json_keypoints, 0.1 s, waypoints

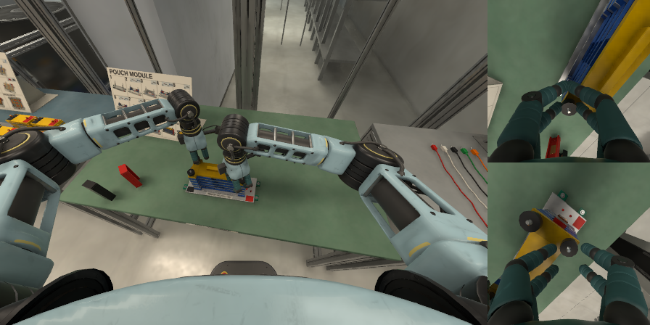R 394 24 138, 0 0 -100, -88 -48 0, 33, tips 18 -24 131, 19 25 131, -19 24 131, -19 -24 131. L 499 161 137, 0 0 -100, -95 -32 0, 0, tips 18 3 130, 19 -6 131, -19 -16 131, -19 18 130. Base. Head 0 54. Camera 128 2 623, 58 0 -82, 0 -100 0
{"right": {"points": [394.8, 24.3, 258.2, 417.7, 36.8, 138.1, 370.9, 11.5, 138.3], "thumb": [18.2, -24.3, 130.7], "index": [18.6, 25.0, 131.0], "middle": [-18.6, 24.0, 130.5], "ring": [-18.6, -24.0, 130.5]}, "left": {"points": [499.0, 161.1, 256.6, 489.5, 157.5, 136.6, 508.4, 163.8, 136.6], "thumb": [18.5, 3.1, 129.9], "index": [18.6, -5.8, 131.4], "middle": [-18.6, -16.4, 130.7], "ring": [-18.6, 17.7, 130.3]}, "base": [0.0, 0.0, 0.000], "head": [0.002, 0.950]}

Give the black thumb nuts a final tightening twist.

{"right": {"points": [394.9, 24.2, 262.7, 417.8, 36.7, 142.5, 371.0, 11.4, 142.8], "thumb": [18.5, -24.6, 130.7], "index": [18.6, 24.4, 131.0], "middle": [-18.6, 24.1, 130.5], "ring": [-18.6, -24.1, 130.5]}, "left": {"points": [497.9, 160.3, 256.7, 487.8, 157.0, 136.8, 506.9, 162.9, 136.7], "thumb": [18.5, -18.9, 114.9], "index": [18.6, 29.2, 102.4], "middle": [-18.6, 20.6, 106.7], "ring": [-18.6, -19.3, 107.3]}, "base": [-0.1, -0.1, 0.000], "head": [0.013, 0.947]}
